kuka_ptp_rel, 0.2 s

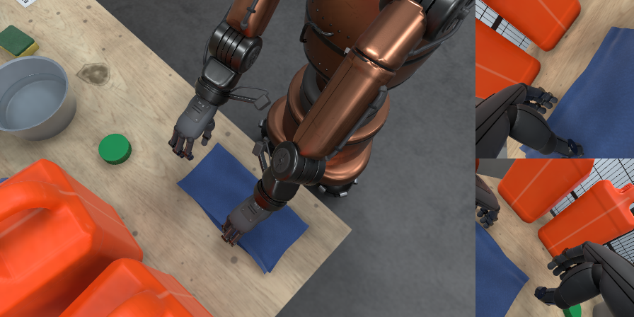R joints -35 72 -35 81 14 -6 7, 656 1 1022, 17 2 -99, 98 6 17, 30, tips 13 18 104, 17 61 105, 3 61 105, -10 62 102. L joints -5 77 -22 63 57 6 -62, 680 154 924, 1 -1 -100, -99 11 -1, 68, tips 12 1 105, 17 -80 106, 3 -80 105, -11 -80 102. Torso joints 280. Camera 795 274 1660, -26 -29 -92, -71 70 -2

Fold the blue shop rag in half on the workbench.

L: PTP_REL {A1 0.96, A2 0.89, A3 1.17, A4 -0.70, A5 -0.31, A6 -0.76, A7 -0.64}
